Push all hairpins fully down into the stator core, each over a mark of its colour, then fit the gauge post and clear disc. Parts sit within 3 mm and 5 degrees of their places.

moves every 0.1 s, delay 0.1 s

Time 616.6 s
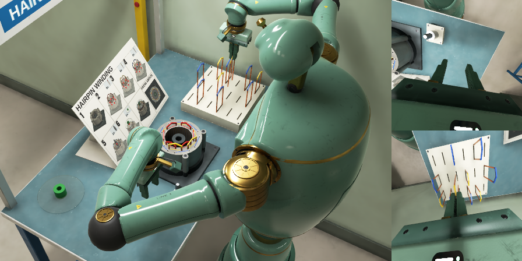C548 R539769581500600501410499543003e610709574 L469781437500600500451500413044e457715366

R484467471500484500500e485488504 Le500500500
R478484457500484500500
R475495452500484499500
R474499451500484500500
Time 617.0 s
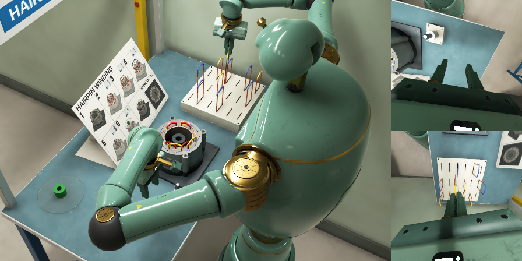C548 R532757566500600501402500521003e604705575 L469781437500600500451500413044e457715366

R474499450499484500500
R474500449499484500500
R474500450499484500500
R474500450499484501500
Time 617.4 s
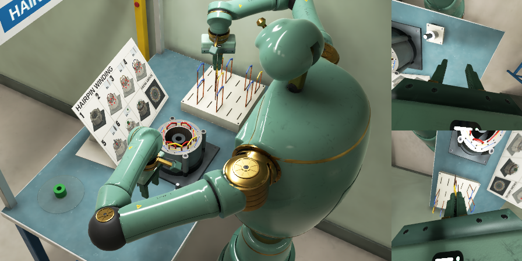C548 R520757545501600501400501497003e587703576 L469781437500600500451500413044e457715366

R473500450499484501500
R474500450500484500500
R476500453500486500500
R478502458499489501500
